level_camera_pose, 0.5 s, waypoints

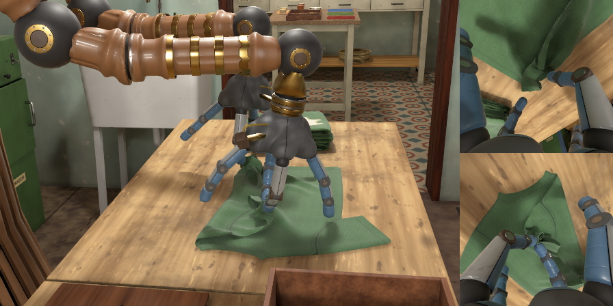R 56 450 978, -19 98 4, -3 -4 100, 0, tips 0 -12 174, 116 0 177, 0 7 172, -116 0 177. L 21 443 1254, -7 100 2, -25 1 -97, 69, tips 0 44 179, 146 0 158, 0 -44 179, -145 0 158. Camera 500, -1 34 94, 100 3 0
R514613494481598504497496600000t500500500i500500500m500500500r500500500 L505611563493600502475501403069t500500500i500500500m500500500r500500500

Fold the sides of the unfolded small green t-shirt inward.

Rt500515490m500480485r499500499 L504607564504600504460506408053t500494498i497500502m500508497r501500501
